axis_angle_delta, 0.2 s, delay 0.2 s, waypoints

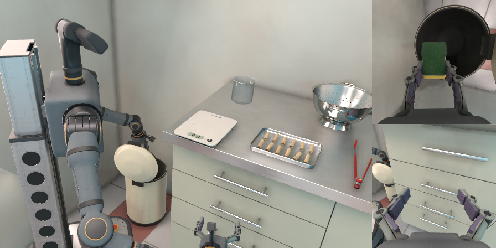R 481 -389 720, 49 87 -7, 87 -48 13, 106. L 359 472 441, 23 14 -96, -60 -75 -26, 47. Camera 123 -1144 1543, 25 84 -49, 96 -26 5

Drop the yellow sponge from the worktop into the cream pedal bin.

right position: 0.0 -0.1 -0.1; rotation: 0.34 -0.94 0.03 0.1
left position: -0.5 0.1 -5.9; rotation: 0.41 -0.77 0.49 0.3; gripper: 4.5
